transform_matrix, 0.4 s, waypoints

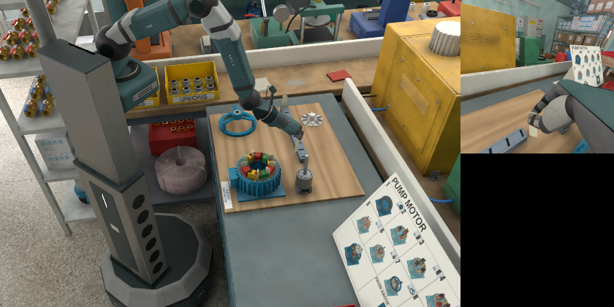R 348 -544 155, 53 -13 -84, -18 -98 3, 0, tips 14 40 123, 17 54 126, 6 43 66. Base. Camera -682 -1039 1113, 58 45 -68, 59 -81 -4
matrix: 0.828 -0.178 0.532 0.348 -0.130 -0.983 -0.126 -0.544 0.546 0.035 -0.837 0.155; gripper: 0.000; thumb: 0.014 0.040 0.123; index: 0.017 0.054 0.126; middle: 0.006 0.043 0.066
base: 0.000 0.000 0.000

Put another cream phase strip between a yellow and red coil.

matrix: 0.956 0.041 0.292 0.294 0.049 -0.999 -0.021 -0.492 0.291 0.034 -0.956 0.190; thumb: 0.016 0.049 0.120; index: 0.018 0.044 0.122; middle: 0.006 0.044 0.063
